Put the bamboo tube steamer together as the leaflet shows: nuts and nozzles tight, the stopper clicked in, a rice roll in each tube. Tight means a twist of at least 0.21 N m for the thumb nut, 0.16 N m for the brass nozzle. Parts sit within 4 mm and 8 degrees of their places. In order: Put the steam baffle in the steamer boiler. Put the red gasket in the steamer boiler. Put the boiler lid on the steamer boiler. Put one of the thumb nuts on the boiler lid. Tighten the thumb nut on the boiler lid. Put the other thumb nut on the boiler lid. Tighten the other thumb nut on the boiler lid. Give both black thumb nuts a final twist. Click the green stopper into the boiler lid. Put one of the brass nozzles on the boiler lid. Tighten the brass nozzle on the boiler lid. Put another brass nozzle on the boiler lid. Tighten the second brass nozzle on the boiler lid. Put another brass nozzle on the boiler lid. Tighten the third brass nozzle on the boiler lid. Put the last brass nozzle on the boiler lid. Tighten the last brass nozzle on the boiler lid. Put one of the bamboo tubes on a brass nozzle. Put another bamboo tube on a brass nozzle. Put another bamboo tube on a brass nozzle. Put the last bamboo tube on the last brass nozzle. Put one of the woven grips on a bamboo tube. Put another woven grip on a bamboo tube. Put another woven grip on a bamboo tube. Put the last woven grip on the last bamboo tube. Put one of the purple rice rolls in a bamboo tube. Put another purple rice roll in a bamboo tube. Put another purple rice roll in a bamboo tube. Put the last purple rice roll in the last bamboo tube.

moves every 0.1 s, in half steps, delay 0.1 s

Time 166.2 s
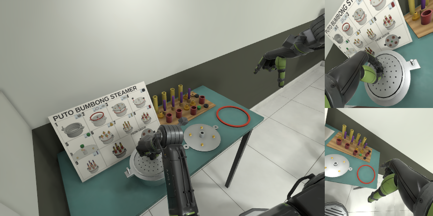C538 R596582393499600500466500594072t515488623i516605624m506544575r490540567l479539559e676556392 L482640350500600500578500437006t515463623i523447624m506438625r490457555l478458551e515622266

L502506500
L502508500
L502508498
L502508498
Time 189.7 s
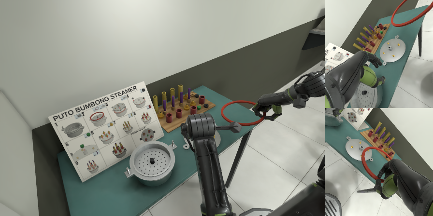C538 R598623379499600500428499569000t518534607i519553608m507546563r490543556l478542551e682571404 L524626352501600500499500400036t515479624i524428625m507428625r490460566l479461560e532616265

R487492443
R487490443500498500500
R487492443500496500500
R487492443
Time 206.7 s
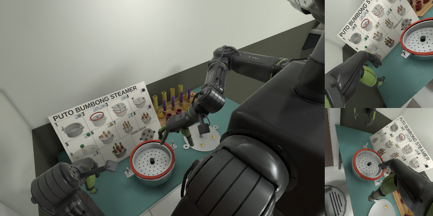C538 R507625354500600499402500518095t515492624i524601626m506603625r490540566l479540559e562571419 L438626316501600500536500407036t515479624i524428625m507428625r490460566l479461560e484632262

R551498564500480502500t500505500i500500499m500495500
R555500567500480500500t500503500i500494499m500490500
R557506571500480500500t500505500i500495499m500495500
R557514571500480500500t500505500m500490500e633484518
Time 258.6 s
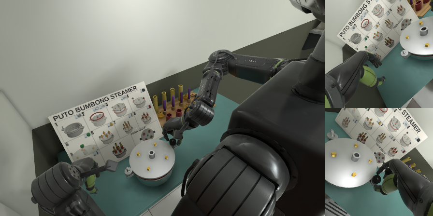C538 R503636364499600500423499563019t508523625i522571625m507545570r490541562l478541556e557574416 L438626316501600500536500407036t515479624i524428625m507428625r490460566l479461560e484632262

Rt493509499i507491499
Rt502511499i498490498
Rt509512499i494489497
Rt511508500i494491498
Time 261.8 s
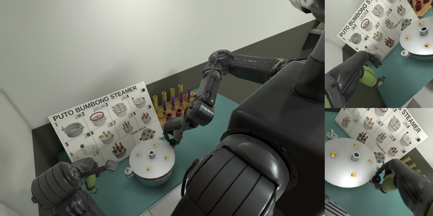C538 R503636365499600500423499563012t510528625i519566626m507545570r490541562l478541556e558574416 L438626316501600500536500407036t515479624i524428625m507428625r490460566l479461560e484632262

Rt504498500i497502500
Rt502495500i499505500
Rt500495500i500505500
Rt495497500i506503500
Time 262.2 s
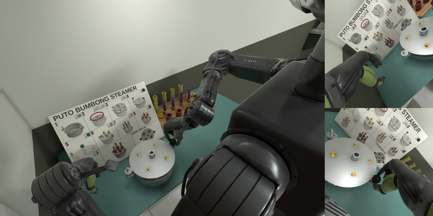C538 R503636364499600500423499563018t515524625i515570626m507545570r490541562l478541556e558574416 L438626316501600500536500407036t515479624i524428625m507428625r490460566l479461560e484632262

Rt488502500i512498500
Rt484507500i516494500
Rt486509499i513492499
Rt495509499i505491499
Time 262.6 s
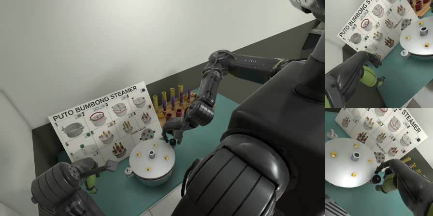C538 R503636364499600500423499563015t501526625i529568626m507545570r490541562l478541556e557574416 L438626316501600500536500407036t515479624i524428625m507428625r490460566l479461560e484632262

Rt504511499i497490498
Rt509512499i493488497
Rt510507500i494492498
hold
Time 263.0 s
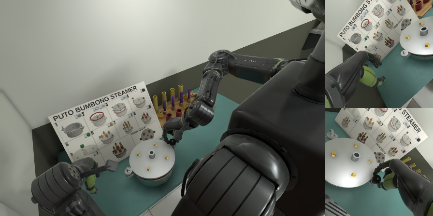C538 R503636364499600500423499563002t500535624i530560625m507545570r490541562l478541556e557574416 L438626316501600500536500407036t515479624i524428625m507428625r490460566l479461560e484632262

Rt510505500i494493498
Rt510505499i493493497
Rt511506498i493493497
Rt512507498i493492497
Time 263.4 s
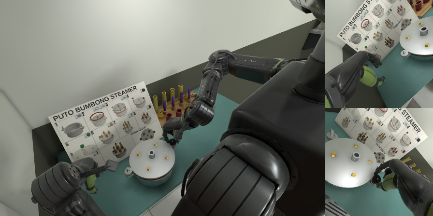C538 R503636364499600500423499563007t504532625i526563626m507545570r490541562l478541556e557574416 L438626316501600500536500407036t515479624i524428625m507428625r490460566l479461560e484632262

Rt511508497i493492497
Rt511509497i494491497
Rt509510497i495490497
Rt503499500i496501500
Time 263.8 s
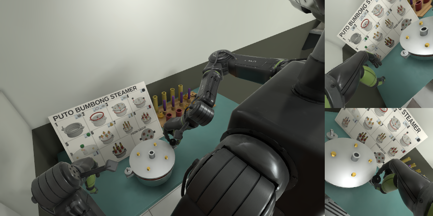C538 R503636365499600500423499563012t512528625i518566625m507545570r490541562l478541556e558574416 L438626316501600500536500407036t515479624i524428625m507428625r490460566l479461560e484632262

Rt501496500i498504500
Rt501495500i500505500
Rt497496500i503504500
Rt491500500i510501500
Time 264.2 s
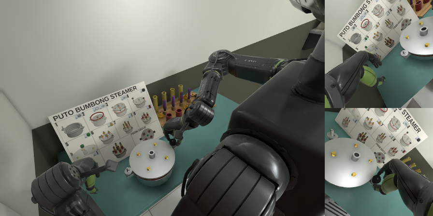C538 R503636364499600500423499563019t515524625i515570625m507545570r490541562l478541556e557574416 L438626316501600500536500407036t515479624i524428625m507428625r490460566l479461560e484632262

Rt485505500i515496500
Rt485508500i515492500
Rt491509499i508491499
Rt500510499i499490498
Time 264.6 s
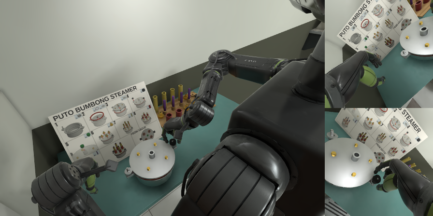C538 R503636364499600500423499563013t498528625i532566626m507545570r490541562l478541556e557574416 L438626316501600500536500407036t515479624i524428625m507428625r490460566l479461560e484632262

Rt508512499i494489497
Rt509511499i493489497
Rt510506500i495492498
Ri495493498
Rt511505499i494493497
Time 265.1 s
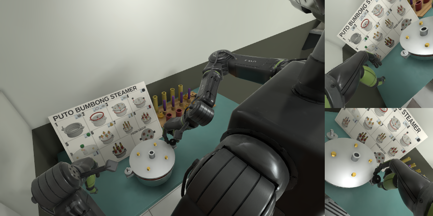C538 R503636364499600500423499564003t500535624i530561625m507545570r490541562l478541556e557574416 L438626316501600500536500407036t515479624i524428625m507428625r490460566l479461560e484632262

Rt511505498i493493497
Rt512506498i492493497
Rt512507498i492492497
Rt512509498i493491497
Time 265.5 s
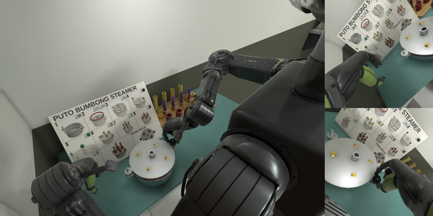C538 R503636365499600500423499563009t505530624i524564625m507545570r490541562l478541556e557574416 L438626316501600500536500407036t515479624i524428625m507428625r490460566l479461560e484632262

Rt510510497i495490497
Rt509511497
Rt503497500i498502500
R502498498t501495500i499505500
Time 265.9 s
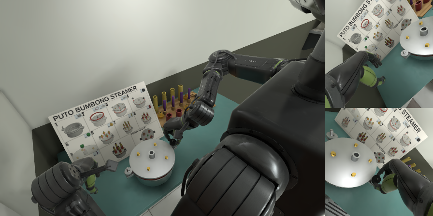C538 R503636365499600500423499563013t514528625i515567625m507545570r490541562l478541556e558574416 L438626316501600500536500407036t515479624i524428625m507428625r490460566l479461560e484632262

Rt499495500i501505500
Rt493498500i507502500
Rt487502500i513497500
Rt484507500i516493500
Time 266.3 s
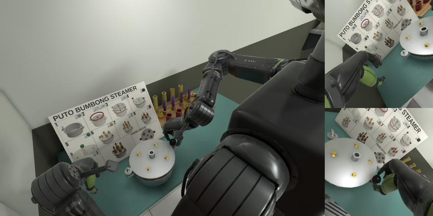C538 R503636364499600500423499563020t513523625i517571625m507545570r490541562l478541556e557574416 L438626316501600500536500407036t515479624i524428625m507428625r490460566l479461560e484632262

Rt488509500i511492500
Rt496510499i503491499
Rt505511499i496489498
Rt509512499i493488497
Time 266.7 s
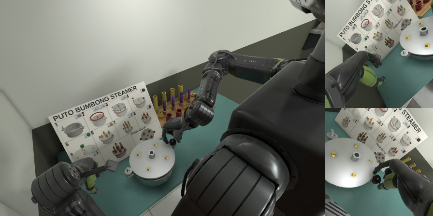C538 R503636364499600500423499563008t497531625i532563625m507545570r490541562l478541556e557574416 L438626316501600500536500407036t515479624i524428625m507428625r490460566l479461560e484632262

Rt510506500i495492498
Ri495493498
Rt510505499i494494497
Rt511505499i493494497
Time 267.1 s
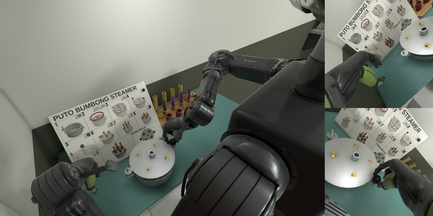C538 R503636364499600500423499563003t501534625i529560625m507545570r490541562l478541556e557574416 L438626316501600500536500407036t515479624i524428625m507428625r490460566l479461560e484632262

Rt512506498i493493497
Rt512507498i493493497
Rt512508497i493492497
Rt511510497i494491497
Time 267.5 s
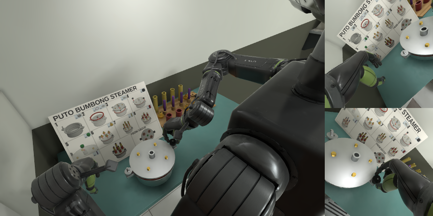C538 R503636365499600500423499563010t506530625i523564625m507545570r490541562l478541556e557574416 L438626316501600500536500407036t515479624i524428625m507428625r490460566l479461560e484632262

Rt509511497
Rt504499500i497501500
Rt502496500i499504500
Rt501495500i500505500
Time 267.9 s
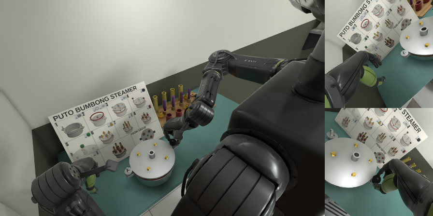C538 R503636365499600500423499563014t514527625i515567625m507545570r490541562l478541556e557574416 L438626316501600500536500407036t515479624i524428625m507428625r490460566l479461560e484632262

Rt496497500i504503500
Rt489500500i510500500
Rt484505500i515495500
Rt485508500i514492500
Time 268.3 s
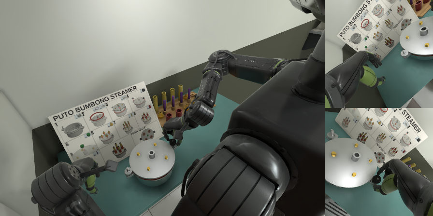C538 R503636364499600500423499563020t510523625i519571625m507545570r490541562l478541556e557574416 L438626316501600500536500407036t515479624i524428625m507428625r490460566l479461560e484632262

Rt493509499i507492499
Rt503511499i499490498
Rt509512499i494489497
Rt511508500i494491498
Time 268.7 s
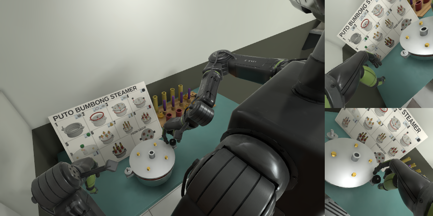C538 R503636364499600500423499563005t498533624i532561625m507545570r490541562l478541556e557574416 L438626316501600500536500407036t515479624i524428625m507428625r490460566l479461560e484632262

hold
Rt509506500i494492498
Rt509506499i494492497
Rt510506499i494492497
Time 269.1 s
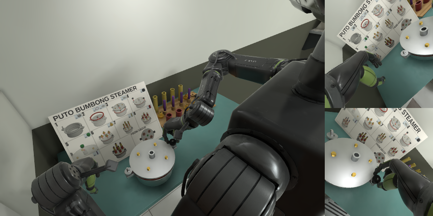C538 R503636364499600500423499563005t501533625i529561625m507545570r490541562l478541556e557574416 L438626316501600500536500407036t515479624i524428625m507428625r490460566l479461560e484632262

Ri494492497
Rt510508498i494492497
Rt510508498i495492497
Ri496491497
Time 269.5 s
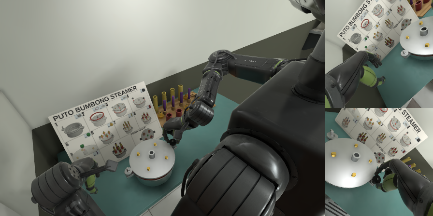C538 R503636364499600500423499563009t505530625i524564626m507545570r490541562l478541556e557574416 L438626316501600500536500407036t515479624i524428625m507428625r490460566l479461560e484632262

Rt501499500i498501500
Rt499497500i500503500
Rt498495500i501505500
Rt498497499i503503499
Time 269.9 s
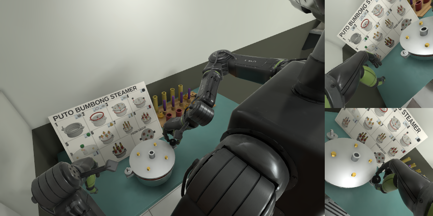C538 R503636364499600500423499563014t508527625i521567626m507545570r490541562l478541556e557574416 L438626316501600500536500407036t515479624i524428625m507428625r490460566l479461560e484632262

Rt495500500i506500500
Rt491504500i508496500
Rt490506500i508494500
Rt494507500i505493500
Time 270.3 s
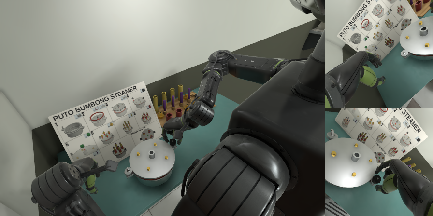C538 R503636364499600500423499563016t502526625i528568626m507545570r490541562l478541556e557574416 L438626316501600500536500407036t515479624i524428625m507428625r490460566l479461560e484632262

Rt502508500i500492499
Rt508511499i495490498
Rt510512499i493489497
Rt509506500i494492498
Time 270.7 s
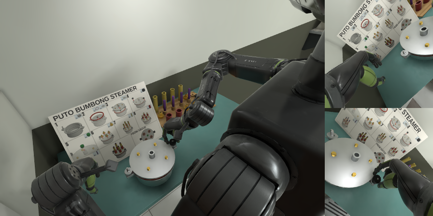C538 R503636364499600500423499563003t499534625i531560625m507545570r490541562l478541556e557574416 L438626316501600500536500407036t515479624i524428625m507428625r490460566l479461560e484632262

hold
Rt509506500
Ri496492497
Rt508507499
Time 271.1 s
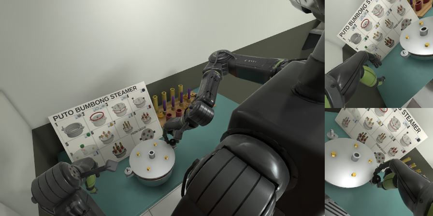C538 R503636364499600500423499563005t501533625i529561626m507545570r490541562l478541556e557574416 L438626316501600500536500407036t515479624i524428625m507428625r490460566l479461560e484632262

hold
hold
hold
hold
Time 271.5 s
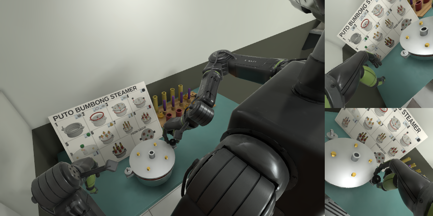C538 R503636365499600500423499563006t502532625i528562625m507545570r490541562l478541556e557574416 L438626316501600500536500407036t515479624i524428625m507428625r490460566l479461560e484632262

Rt504508499
Rt499502500i500498499
Rt495497500i503503500
Rt496496500i502504500
Rt502494499i498506500
Rt510493500i491507500
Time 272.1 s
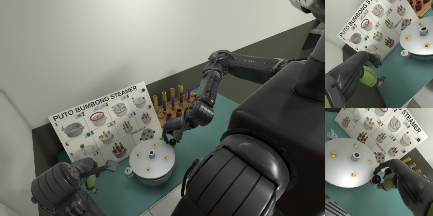C538 R503636364499600500423499563009t498530625i531564625m507545570r490541562l478541556e557574416 L438626316501600500536500407036t515479624i524428625m507428625r490460566l479461560e484632262

Rt514493500i486506500
Rt499500500i501500500
Rt500501500i499500500m500500501r500500501
Rt506498500i495501500m499499504r500500502l500500502
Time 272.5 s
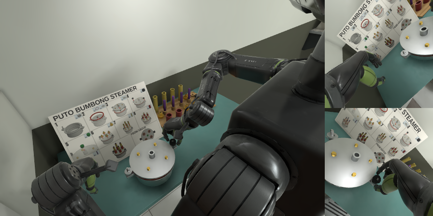C538 R503636364499600500423499563019t509524625i520571626m507545570r490541562l478541556e557574416 L438626316501600500536500407036t515479624i524428625m507428625r490460566l479461560e484632262

hold
Rt507500500i494502500r500499503l500498503
Rt502508500i498496500m500500501
Rt500507500i499495500
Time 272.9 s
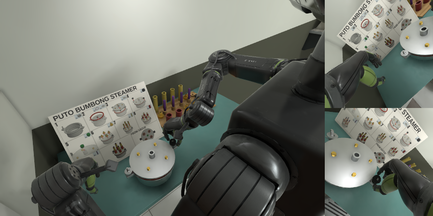C538 R503636364499600500423499563020t514523625i516572626m506543574r490541564l478540558e557574416 L438626316501600500536500407036t515479624i524428625m507428625r490460566l479461560e484632262

Rt500507500i499494500
Rt500501499i500494500
Rt501507498i501495499
Rt501512497i501491498m500500498r500500498l501500498
Rt502515497i502490497m500500497r500500497
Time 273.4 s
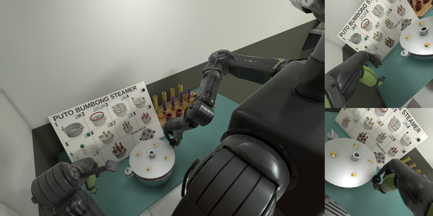C538 R503636364499600500423499563014t514527625i515568626m506543574r490540566l478539559e557574416 L438626316501600500536500407036t515479624i524428625m507428625r490460566l479461560e484632262

Rm500500497l501501497
Rt501513497m500500497r500500497
Ri501490497m500500497r500500497l501500498
Rm500500497l500500498
Rm500500497r500500497l500500498
hold
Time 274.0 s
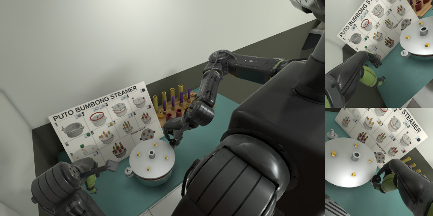C538 R503636364499600500423499563013t514528625i515568625m506544568r490540561l479540555e557574416 L438626316501600500536500407036t515479624i524428625m507428625r490460566l479461560e484632262

Rt502513497m500500497r500501497l500501498
hold
Rm500500497r500501498l500501498
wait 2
Rm500501499r500501499l500501499
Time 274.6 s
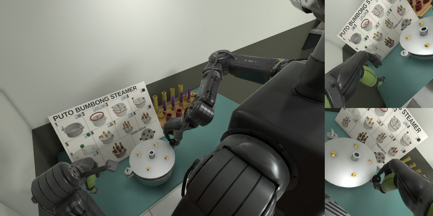C538 R503636364499600500423499563013t514528625i515568625m506544563r490541557l478541552e557574416 L438626316501600500536500407036t515479624i524428625m507428625r490460566l479461560e484632262

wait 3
Rt501509498i501491498m500500501r500500501l500500501
Rt500499500i500501500m500500502r500499502
Rt500495500i501505500m500500503l500499502
Rt495497500i505504500r500499502
Rt488501500i511500500m500500502r500500502l501499502
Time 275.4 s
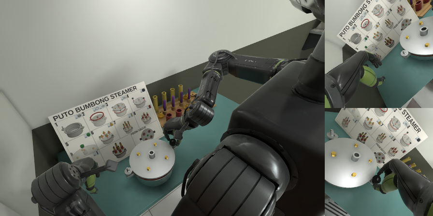C538 R503636364499600500423499563018t514525625i516570625m506545565r490541558l478541552e557574416 L438626316501600500536500407036t515479624i524428625m507428625r490460566l479461560e484632262

R504500500t484506500i515494500m500499502r500500502
Rt486508499i513492500r500500502l501500502
Rt495509499i506492499m500500502
Rt504511499i498490498r500500501
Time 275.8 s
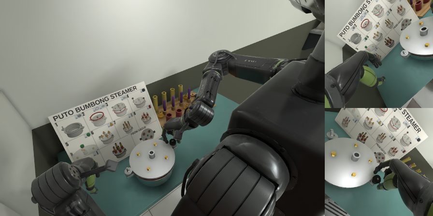C538 R503636364499600500423499563010t497530625i532565625m506544567r490541561l479541555e557574416 L438626316501600500536500407036t515479624i524428625m507428625r490460566l479461560e484632262

Rt509512500i493488498r500500501
Rt510507501i494492499m500500501
Ri495493498
Rt510506500i494494497l500500501
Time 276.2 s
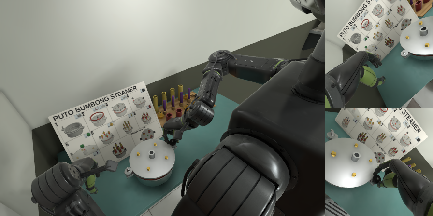C538 R503636364499600500423499563003t500534625i529560626m506544569r490541562l479541555e557574416 L438626316501600500536500407036t515479624i524428625m507428625r490460566l479461560e484632262

Rt511506499i494494497r500500501
Rt512506498i493494497
Rt512507497i493493497
Rt513509497i493492497
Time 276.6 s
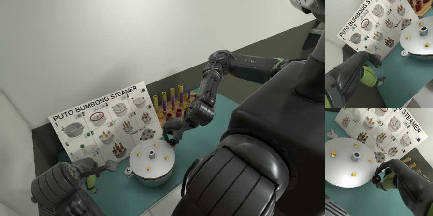C538 R503636364499600500423499563008t505531625i524564625m506544569r490541562l479541556e557574416 L438626316501600500536500407036t515479624i524428625m507428625r490460566l479461560e484632262

Rt512510497i494491497
Rt510511497i495490497
Rt505500500i496502500m500500501
Rt503498500i498504500
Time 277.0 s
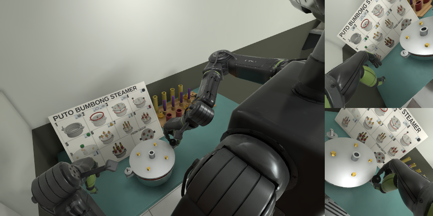C538 R503637365499600500423499563013t514528625i515566625m506544569r490541562l479541556e558574416 L438626316501600500536500407036t515479624i524428625m507428625r490460566l479461560e484632262

Rt502496500i499506500
Rt498497500i502504500
Rt491499500i509501500
Rt484504500i515496500
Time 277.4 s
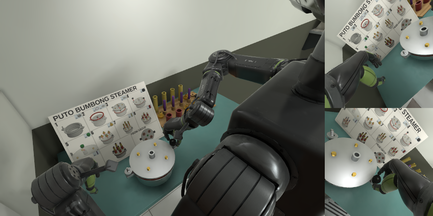C538 R503636364499600500423499563019t515524625i516572625m506544570r490541562l479541556e557574416 L438626316501600500536500407036t515479624i524428625m507428625r490460566l479461560e484632262

Rt483508499i516492500
Rt490509499i510491500
Rt499510499i501490499
Rt507512500i494489498
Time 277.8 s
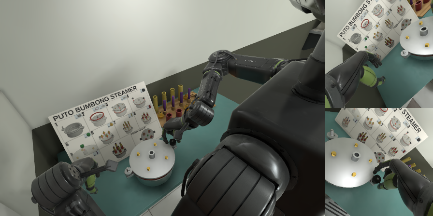C538 R503636364499600500423499563008t497531625i533564625m506544570r490541562l479541556e557574416 L438626316501600500536500407036t515479624i524428625m507428625r490460566l479461560e484632262

Rt510512500i493489497
Rt510507501i494492498
Ri495493497
Rt511506499i494493497
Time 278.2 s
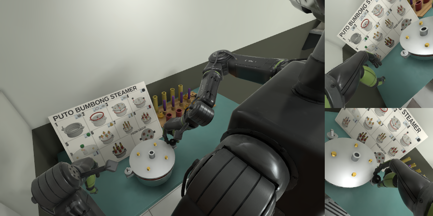C538 R503636364499600500423499563004t500534625i529562626m506544570r490541562l479541556e557574416 L438626316501600500536500407036t515479624i524428625m507428625r490460566l479461560e484632262

Rt512507499i493493497
Rt513507498i492493497
Rt512508497i492492497
Rt511509497i493491497
